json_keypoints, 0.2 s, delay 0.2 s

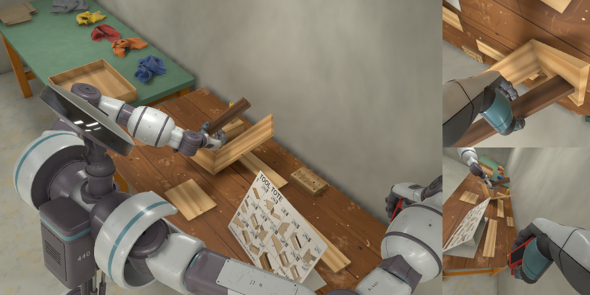R 636 -615 454, -1 -1 -100, 64 77 -1, 34, tips 8 29 151, 32 79 153, 8 88 154. L 798 285 234, 80 60 -1, -42 58 70, 43, tips 22 -27 153, 31 -90 155, 7 -92 154. Base. Camera -353 -793 1500, 56 50 -66, 66 -75 -1
{"right": {"points": [637.2, -614.4, 573.7, 618.6, -636.2, 454.1, 653.2, -594.4, 453.4], "thumb": [7.9, 29.2, 151.4], "index": [31.9, 79.5, 153.1], "middle": [7.9, 88.1, 154.1]}, "left": {"points": [701.3, 213.3, 234.9, 784.2, 303.3, 255.6, 810.9, 266.7, 211.7], "thumb": [22.1, -27.5, 153.1], "index": [30.9, -90.3, 155.1], "middle": [6.6, -91.6, 154.3]}, "base": [0.0, 0.0, 0.000]}

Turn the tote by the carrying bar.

{"right": {"points": [636.8, -613.6, 575.5, 623.1, -629.9, 455.8, 648.2, -599.6, 455.3], "thumb": [20.2, 75.4, 135.1], "index": [29.7, 53.1, 141.3], "middle": [6.2, 68.0, 146.6]}, "left": {"points": [680.5, 241.6, 230.2, 765.2, 329.0, 242.9, 788.3, 297.5, 214.7], "thumb": [30.4, -75.0, 134.9], "index": [29.8, -53.4, 142.8], "middle": [6.5, -74.4, 149.2]}, "base": [0.0, -0.1, 0.000]}
